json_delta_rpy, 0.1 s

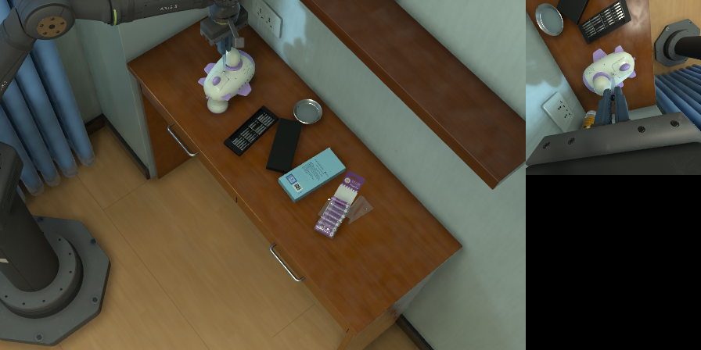R 369 -600 231, 0 1 -100, -70 72 1, 7. Camera -712 -754 1701, 45 1 -89, 11 -99 4

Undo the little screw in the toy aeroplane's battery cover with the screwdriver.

{"arm": {"position": {"x": -0.1, "y": 0.0, "z": 0.0}, "rotation": {"roll": -0.3, "pitch": -0.3, "yaw": -11.4}, "grip": 0.00}}
